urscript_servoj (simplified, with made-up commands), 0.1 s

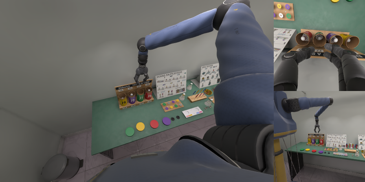R joints 110 40 -126 105 -63 9 63, 755 -269 321, 0 2 -100, 0 100 2, 29, tips 0 -26 177, 15 25 178, -15 26 178. Torso joints 903. Base. Camera 133 -31 936, 63 -20 -75, -30 -95 0
servoj([1.9185, 0.6965, -2.2011, 1.8382, -1.1028, 0.1538, 1.0929])
rq_move(206)
set_thumb([0.000, -0.026, 0.177])
set_index([0.015, 0.025, 0.178])
set_middle([-0.015, 0.026, 0.178])
set_torso([0.903])
set_base([0.000, 0.000, 0.0000])

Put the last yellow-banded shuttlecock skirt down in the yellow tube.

servoj([1.9186, 0.6983, -2.2013, 1.8380, -1.1021, 0.1541, 1.0911])
set_middle([-0.015, 0.025, 0.178])
set_base([0.000, -0.003, -0.0002])
